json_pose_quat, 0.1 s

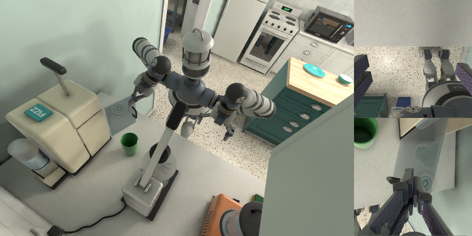R 420 -151 230, 26 -41 -88, -6 -91 41, 0. L 340 221 217, 0 0 -100, 0 -100 0, 120. Camera 813 171 782, -61 -16 -78, -46 87 18
{"right": {"position": [0.420, -0.151, 0.230], "rotation": [0.210, 0.969, 0.000, 0.132], "gripper": 0.000}, "left": {"position": [0.340, 0.221, 0.217], "rotation": [0.001, 1.000, 0.000, 0.000], "gripper": 0.120}}

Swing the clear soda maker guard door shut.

{"right": {"position": [0.415, -0.165, 0.230], "rotation": [0.213, 0.967, -0.001, 0.140]}, "left": {"position": [0.340, 0.220, 0.218]}}
